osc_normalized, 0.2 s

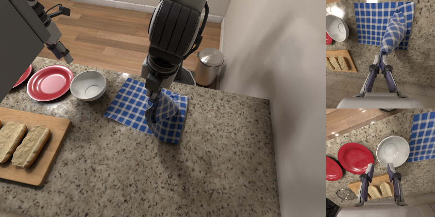R 579 -302 194, 0 0 -100, 26 97 0, 37. L 689 61 248, -4 -22 -98, 14 96 -22, 3. Camera 925 139 632, -45 -8 -89, -21 98 1

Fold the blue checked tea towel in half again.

[0.000, 0.000, 0.000, 0.000, 0.000, 0.000, 0.23, 0.001, -0.002, 0.000, 0.000, 0.000, 0.000, 0.88]
